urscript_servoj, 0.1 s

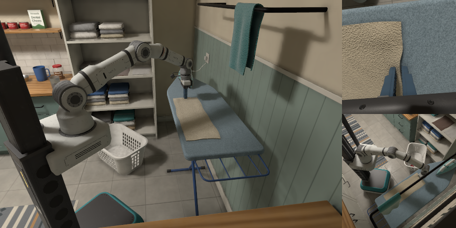R joints 9 66 50 -5 67 38, 764 -130 897, -7 -7 -100, 70 70 -10, 9. Torso joints 547. Camera -326 -847 1481, 69 53 -48, 61 -79 0
servoj([0.1590, 1.1461, 0.8802, -0.0851, 1.1726, 0.6599])
rq_move(233)
set_torso([0.547])

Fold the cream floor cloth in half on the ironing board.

servoj([0.1469, 1.1691, 0.8218, -0.1244, 1.2486, 0.6904])
rq_move(244)
